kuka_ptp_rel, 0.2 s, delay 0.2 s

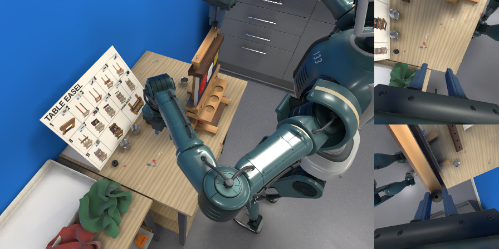R joints 115 10 -95 71 114 -98 -29, 488 -14 405, 0 0 -100, 100 0 0, 24. L joints 120 78 -117 110 96 -89 -45, 395 394 259, 0 0 -100, -97 -25 0, 40. Torso joints 421. Base. Camera 89 699 921, 34 -46 -82, -80 -60 1

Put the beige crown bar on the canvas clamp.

R: PTP_REL {A1 -0.14, A2 0.07, A3 -0.04, A4 0.19, A5 -0.10, A6 0.15, A7 0.08}
R: GRIP(0.5)
